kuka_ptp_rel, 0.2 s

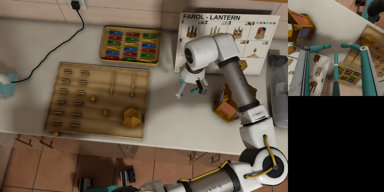R joints 53 85 -41 98 -92 102 122, 416 -486 1109, 0 -1 -100, 34 94 -1, 38, tips 0 -25 199, 22 13 199, -21 13 200. Torso joints 459. Base. Camera 63 -264 2041, 36 -6 -93, -16 -99 0

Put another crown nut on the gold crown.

PTP_REL {A1 1.71, A2 -4.70, A3 -1.34, A4 2.71, A5 -1.76, A6 1.29, A7 -2.39}
